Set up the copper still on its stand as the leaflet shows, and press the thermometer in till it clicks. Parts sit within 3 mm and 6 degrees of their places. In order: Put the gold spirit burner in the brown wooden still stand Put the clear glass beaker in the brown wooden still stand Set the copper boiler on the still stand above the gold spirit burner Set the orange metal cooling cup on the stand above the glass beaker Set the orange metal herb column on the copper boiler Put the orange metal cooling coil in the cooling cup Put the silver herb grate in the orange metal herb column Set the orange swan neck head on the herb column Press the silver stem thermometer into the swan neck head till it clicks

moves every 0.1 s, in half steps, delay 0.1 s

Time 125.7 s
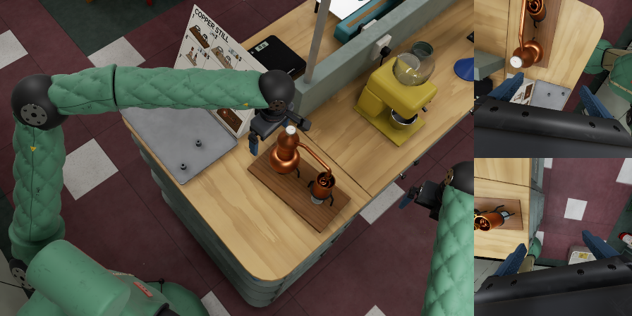C563 R615741327500600500588500453110e570718214 L518731379500600500430500429110e391671368

hold
hold
hold
hold
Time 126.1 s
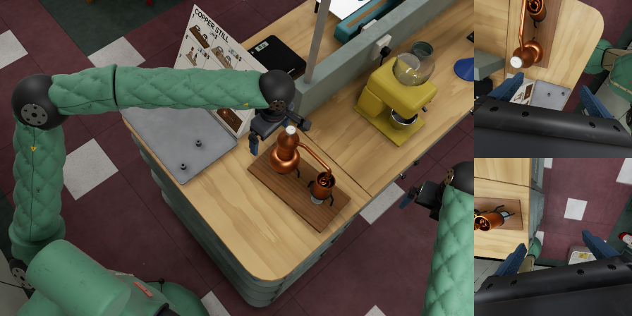C563 R615741327500600500588500453110e570718214 L518731379500600500430500429110e391671368

done
